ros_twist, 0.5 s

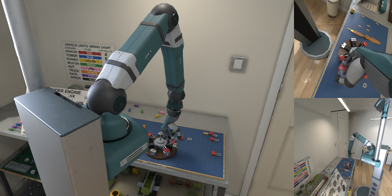R 422 -11 124, -5 -61 -79, -12 79 -60, 7, tips 18 30 107, 18 61 108, 6 44 63. Base. Camera -278 -458 794, 66 59 -47, 66 -75 -1

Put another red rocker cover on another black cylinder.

twist: {linear: {x: -0.044, y: 0.064, z: -0.002}, angular: {x: 0.14, y: -0.61, z: -1.12}}
gripper: {position: 0.000}
thumb: {thumb_x: 0.000, thumb_y: 0.000, thumb_z: 0.000}
index: {index_x: 0.000, index_y: 0.000, index_z: 0.000}
middle: {middle_x: 0.000, middle_y: 0.000, middle_z: 0.000}
cmd_vel: {linear: {x: 0.000, y: 0.000}, angular: {z: 0.000}}
